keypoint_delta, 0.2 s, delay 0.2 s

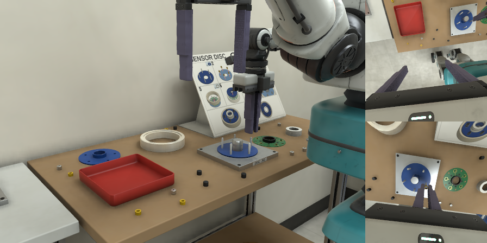R 204 319 993, 0 100 0, 77 0 63, 12. L 60 97 661, 0 100 0, 77 0 63, 128. Base. Camera 1236, 0 29 96, 100 0 0

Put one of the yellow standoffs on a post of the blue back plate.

R500504499509499507491499492 L500500500 B500500500
